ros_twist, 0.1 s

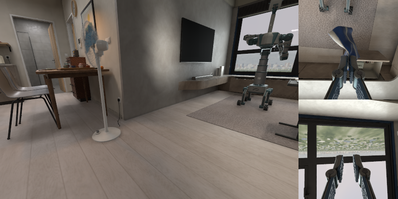R 528 -66 1049, 85 21 -48, -25 97 -1, 19. L 440 127 1109, -8 4 -100, -4 100 5, 2. Base. Camera -3050 -475 788, 61 74 -26, 77 -64 -2

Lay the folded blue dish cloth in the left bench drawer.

right_twist: {linear: {x: -0.016, y: -0.003, z: 0.004}, angular: {x: -0.04, y: 0.04, z: 0.44}}
right_gripper: {position: 0.019}
left_twist: {linear: {x: 0.010, y: 0.005, z: 0.003}, angular: {x: -0.03, y: -0.31, z: 0.00}}
left_gripper: {position: 0.000}
cmd_vel: {linear: {x: 0.000, y: 0.000}, angular: {z: 0.00}}
